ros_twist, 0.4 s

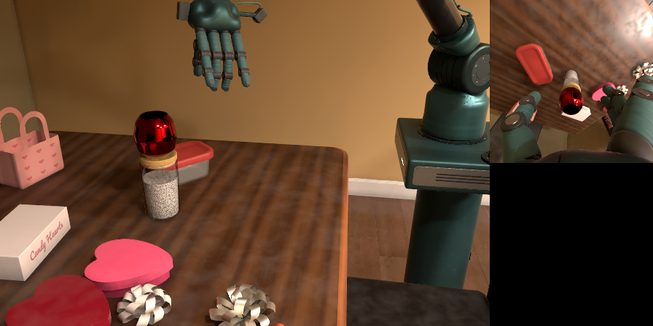R 572 400 282, 10 8 -99, -58 81 0, 104, tips 0 -63 145, 35 101 131, 12 60 147, -12 60 147, -35 100 131. Camera 316 1294 508, 19 -89 -41, -98 -20 -2

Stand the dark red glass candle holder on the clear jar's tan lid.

finished: true
